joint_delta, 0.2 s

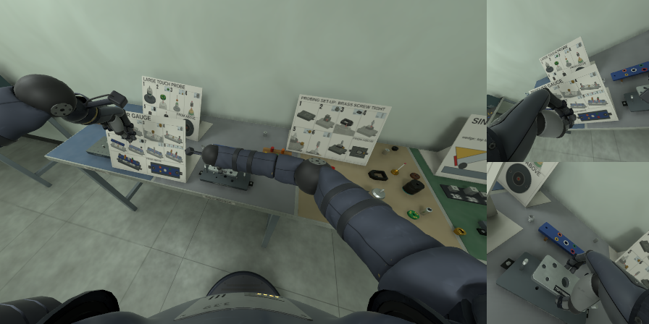R joints 65 -4 -89 65 30 -80 90, 592 91 85, -1 0 -100, 97 -25 -1, 52, tips 16 14 125, 24 82 125, 7 81 125, -10 43 56, -22 41 51. L joints 99 77 -90 117 67 -73 53, 518 362 330, 0 -1 -100, -99 -17 0, 0, tips 15 -45 123, 24 -50 125, 6 -51 125, -10 -43 56, -22 -42 51. Torso joints 819. Base. Head 0 50. Camera 128 2 676, 64 0 -77, 0 -100 0

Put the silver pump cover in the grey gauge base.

R481484486461484524509485t501525495i499488499m500485497r500500500l501499501 L500501500501500501500500t502486494i498508497m500506497r500500500l500500500 B500500500
